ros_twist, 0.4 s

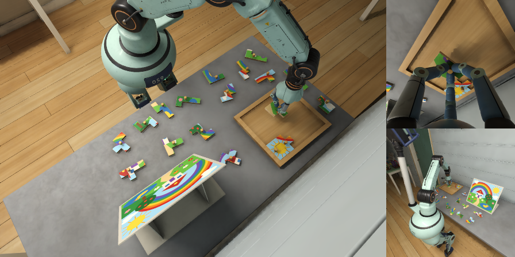R 507 269 85, 1 -1 -100, 99 17 0, 8, tips 0 -12 146, 9 5 147, -11 6 146. Base. Camera 681 -294 932, -34 25 -91, 63 78 -2

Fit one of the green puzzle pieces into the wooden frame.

twist: {linear: {x: -0.077, y: 0.151, z: -0.029}, angular: {x: 0.00, y: 0.00, z: -0.08}}
gripper: {position: 0.000}
thumb: {thumb_x: 0.000, thumb_y: 0.000, thumb_z: 0.000}
index: {index_x: 0.000, index_y: 0.000, index_z: 0.000}
middle: {middle_x: 0.000, middle_y: 0.000, middle_z: 0.000}
cmd_vel: {linear: {x: 0.000, y: 0.000}, angular: {z: 0.000}}
